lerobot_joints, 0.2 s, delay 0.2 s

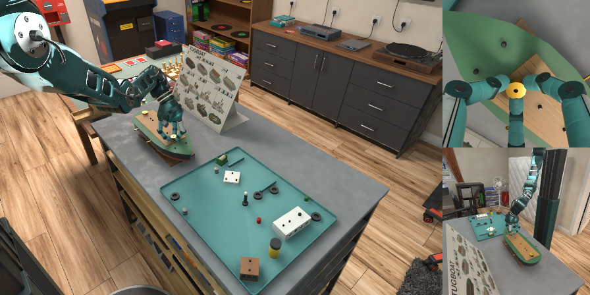R joints -40 41 43 -36 -100 -67, 489 259 935, 0 1 -100, -26 97 1, 18, tips 0 -18 152, 16 9 151, -14 8 152. Torso joints 828. Base. Camera 42 -527 1586, 52 58 -63, 75 -67 0
{"j1.pos": -39.8, "j2.pos": 41.2, "j3.pos": 42.7, "j4.pos": -36.1, "j5.pos": -100.5, "j6.pos": -66.9, "grip.pos": 12, "thumb_x.pos": 0.0, "thumb_y.pos": -18.1, "thumb_z.pos": 151.6, "index_x.pos": 15.5, "index_y.pos": 9.0, "index_z.pos": 151.3, "middle_x.pos": -14.2, "middle_y.pos": 8.2, "middle_z.pos": 151.5, "t1.pos": 827.5, "forward.pos": 0.0, "left.pos": 0.0, "turn_left.pos": 0.0}

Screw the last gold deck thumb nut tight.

{"j1.pos": -39.9, "j2.pos": 41.0, "j3.pos": 43.5, "j4.pos": -36.5, "j5.pos": -100.6, "j6.pos": -67.5, "grip.pos": 14, "thumb_x.pos": 0.0, "thumb_y.pos": -20.0, "thumb_z.pos": 151.8, "index_x.pos": 17.2, "index_y.pos": 9.8, "index_z.pos": 151.6, "middle_x.pos": -15.3, "middle_y.pos": 8.2, "middle_z.pos": 151.5, "t1.pos": 827.5, "forward.pos": 0.0, "left.pos": 0.0, "turn_left.pos": 0.0}
